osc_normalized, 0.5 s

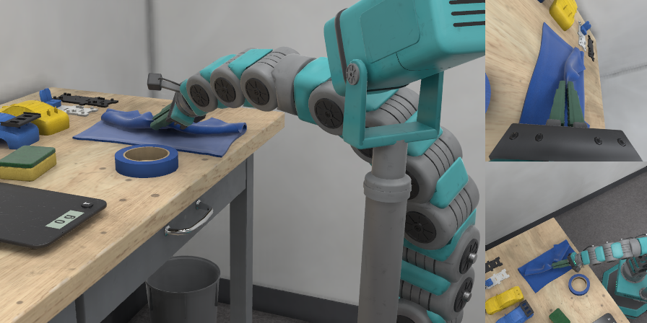R 560 276 937, 84 22 -49, 53 -49 69, 4. Camera -732 643 1325, 87 -37 -33, -39 -92 0

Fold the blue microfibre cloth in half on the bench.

[-0.055, 0.047, -0.013, 0.029, 0.034, 0.007, 1.00]
